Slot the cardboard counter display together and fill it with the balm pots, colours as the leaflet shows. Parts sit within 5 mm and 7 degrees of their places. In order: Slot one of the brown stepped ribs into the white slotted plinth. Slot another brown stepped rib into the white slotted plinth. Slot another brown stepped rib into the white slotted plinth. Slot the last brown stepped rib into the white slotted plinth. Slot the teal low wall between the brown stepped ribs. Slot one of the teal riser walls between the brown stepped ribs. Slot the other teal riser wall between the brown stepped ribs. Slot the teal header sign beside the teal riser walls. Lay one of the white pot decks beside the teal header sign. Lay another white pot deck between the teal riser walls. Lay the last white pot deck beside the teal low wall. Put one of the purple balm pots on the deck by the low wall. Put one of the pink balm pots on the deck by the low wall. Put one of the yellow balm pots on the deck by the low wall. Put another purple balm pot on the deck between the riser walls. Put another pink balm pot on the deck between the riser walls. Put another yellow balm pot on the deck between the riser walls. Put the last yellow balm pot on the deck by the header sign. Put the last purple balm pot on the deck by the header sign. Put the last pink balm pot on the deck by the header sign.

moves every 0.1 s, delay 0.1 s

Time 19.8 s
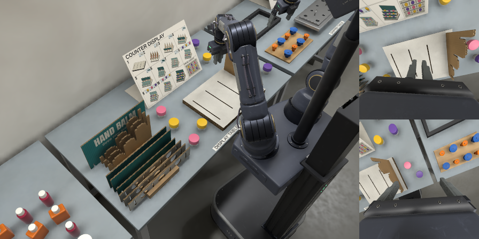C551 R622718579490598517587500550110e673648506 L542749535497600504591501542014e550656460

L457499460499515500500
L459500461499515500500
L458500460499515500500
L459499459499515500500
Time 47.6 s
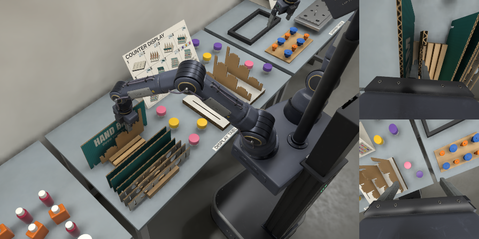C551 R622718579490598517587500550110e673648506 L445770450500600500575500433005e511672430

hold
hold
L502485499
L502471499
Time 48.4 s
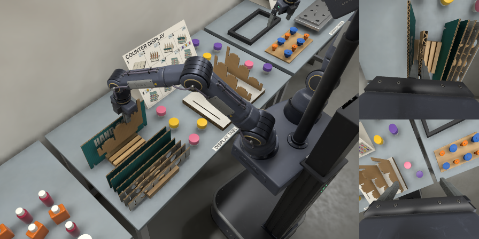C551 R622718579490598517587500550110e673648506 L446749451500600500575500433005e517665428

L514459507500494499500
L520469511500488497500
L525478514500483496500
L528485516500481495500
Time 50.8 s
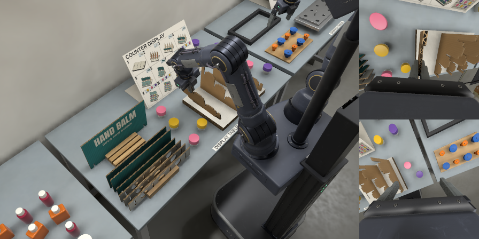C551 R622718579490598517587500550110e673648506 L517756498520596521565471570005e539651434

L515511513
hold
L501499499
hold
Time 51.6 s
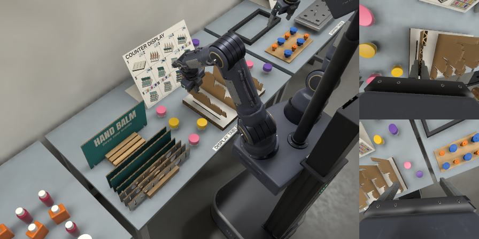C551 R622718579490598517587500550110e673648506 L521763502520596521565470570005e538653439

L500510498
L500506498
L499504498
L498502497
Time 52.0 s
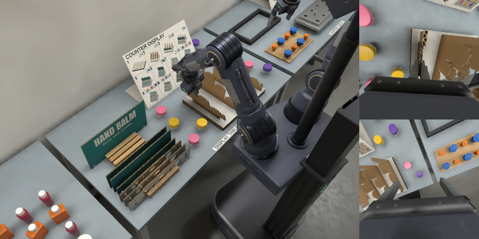C551 R622718579490598517587500550110e673648506 L520766501520596521565471570005e537654441

L498501497499500501500
L503499502494500505500
L510498509489500511500
L514500513485500515500
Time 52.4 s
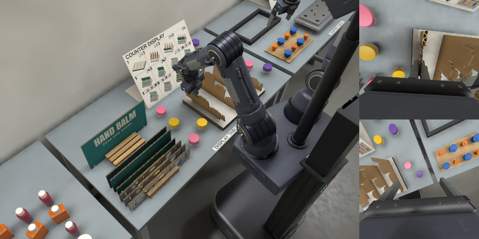C551 R622718579490598517587500550110e673648506 L521766502513598514567482572005e541653445

L514504513486500514500
L509509508491500508500
L503514503
L500515500
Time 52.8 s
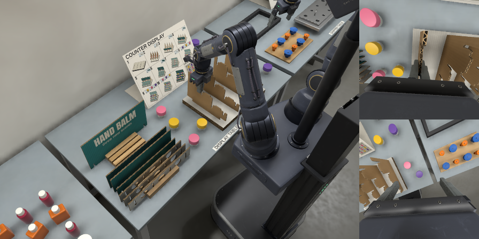C551 R622718579490598517587500550110e673648506 L525766506498600500568501573005e550653455

hold
hold
hold
L500499499501500500500
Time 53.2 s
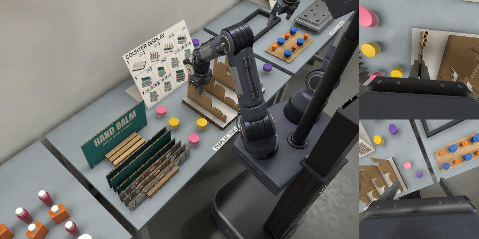C551 R622719580490598517587500550110e673648506 L525770506500600499568501573005e549655457

L500499499501500500512
hold
hold
hold
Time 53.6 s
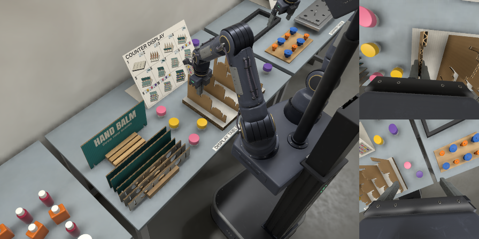C551 R622718579490598517587500550110e673648506 L525770506500600500568500573005e548655457

hold
hold
L501497498
L501484498
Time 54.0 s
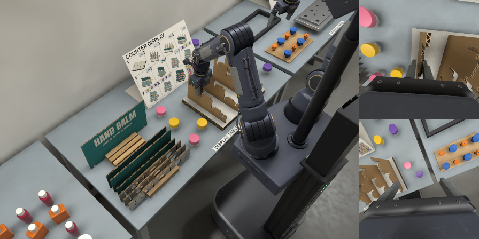C551 R622718579490598517587500550110e673648506 L525770506500600500568500573017e549655457

L500469499
L499458499
L498458497500499500500
L493468491500494499500
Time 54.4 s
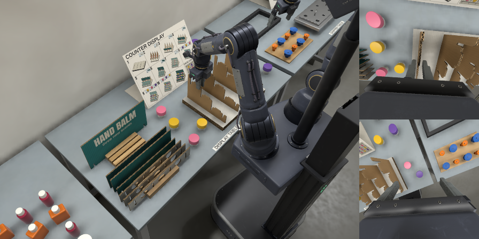C551 R622718579490598517587500550110e673648506 L525755506500600500568500573017e551650448

L486481485500489499497
L479493479500484499500
L476501475500481499500
L477505473500481498500
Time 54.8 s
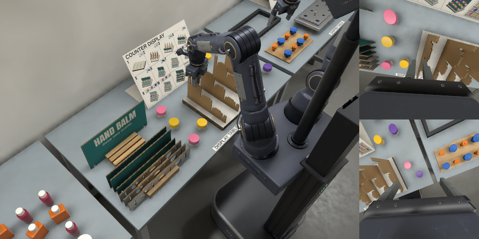C551 R622718579490598517587500550110e673648506 L517750498501600501552499586014e550649441

L478505472500481498500
L479504472500481498500
L480504470500480499500
L481505468500480499500e498499492
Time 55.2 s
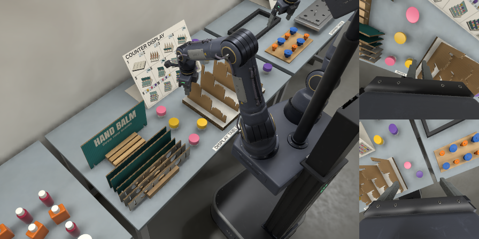C551 R622718579490598517587500550110e673648506 L508752487504600502526498597014e547648437

L483506467500481498500
L484505467500481498500
L484505465500481499500
L486505465500481499500
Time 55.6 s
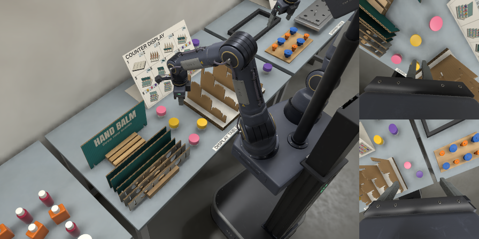C551 R622718579490598517587500550110e673648506 L501755473506600503498497600014e546648432

L488504464500480498500
L489504463500480498500
L490504463500481499500
L492505461499481499500
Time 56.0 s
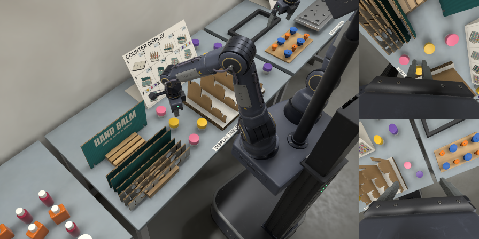C551 R622718579490598517587500550110e673648506 L496757458507600505470497595014e545648427

L493505457499481498500
L494505457500481498500
L495505455500481499500
L497505454500481499500
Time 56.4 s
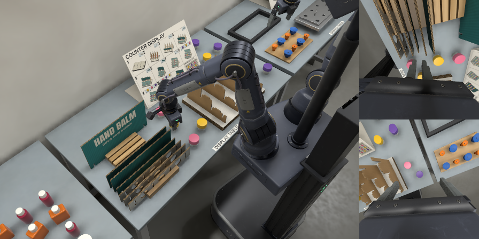C551 R622718579490598517587500550110e673648506 L494759440508599507445499583014e545648420

L498505455500482499500
L499504461500484498500
L499503470500487499500
L500501483
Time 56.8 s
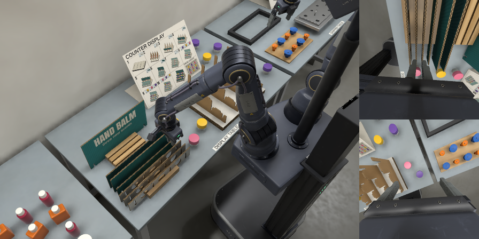C551 R622718579490598517587500550110e673648506 L493761425508599509427500568014e544648417

L501500493499497500500
hold
L500499500500500500500
hold
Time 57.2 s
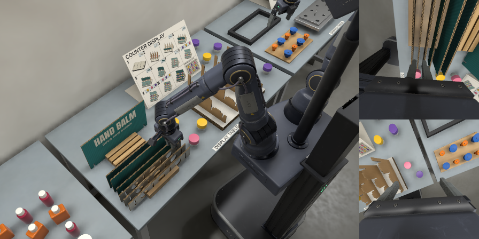C551 R622718579490598517587500550110e673648506 L493761423508599509425500566014e544648416

hold
L489505496
L477510492
L468513489
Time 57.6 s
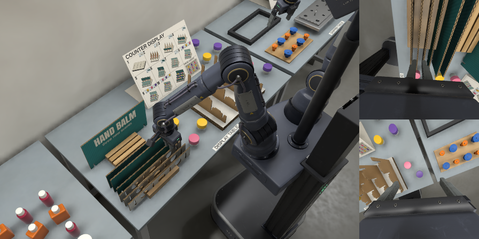C551 R622718579490598517587500550110e673648506 L488763421508599509425500566014e539650422

L466514488
L463515487
L465516488
L472519490
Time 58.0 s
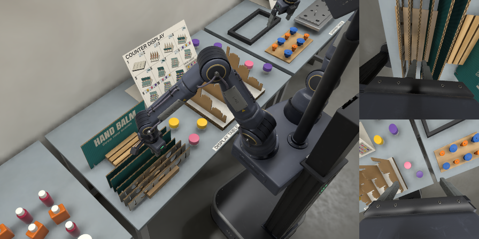C551 R622718579490598517587500550110e673648506 L473770417508599509425500567014e524659429

L481524493
L491528496
L498529498
L501526499
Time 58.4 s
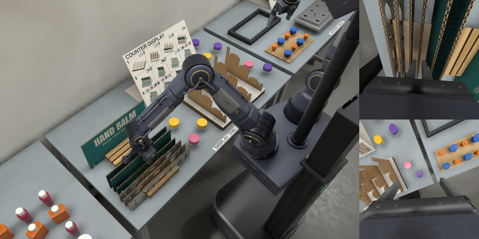C551 R622718579490598517587500550110e673648506 L468781415508599509425500567014e515668430

L501523500500500500486
L501514500
L500505500
L501500499500500501500
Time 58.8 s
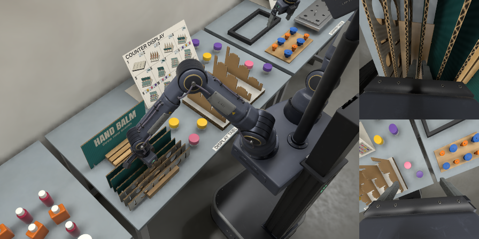C551 R622718579490598517587500550110e673648506 L468788415509599509425500567005e512671430

hold
hold
L501500500
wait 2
L501486500
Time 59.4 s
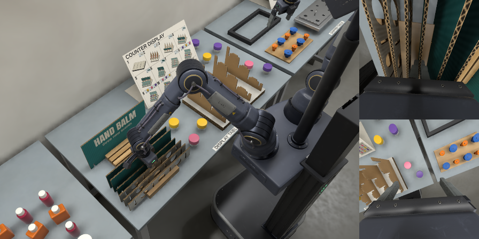C551 R622718579490598517587500550110e673648506 L468788415508599509425500567004e512671430

L501471500
L502455500
L505448501
L515450504
